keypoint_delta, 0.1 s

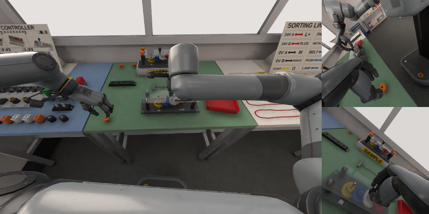R 46 334 361, 0 100 0, 5 0 100, 14, tips 17 31 123, 25 62 125, 6 62 125, -14 43 56. L -260 387 274, 0 100 1, -100 0 -2, 33, tips 17 -22 124, 26 -72 125, 6 -72 125, -13 -40 66. Base. Camera 1247, 0 78 62, 100 0 0

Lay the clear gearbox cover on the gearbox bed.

R506479510500499490500499509t500493500i500507500m500507500r500500503 L500500500495500500504500500t500500500i500500500m500500500r500499499 B500500500
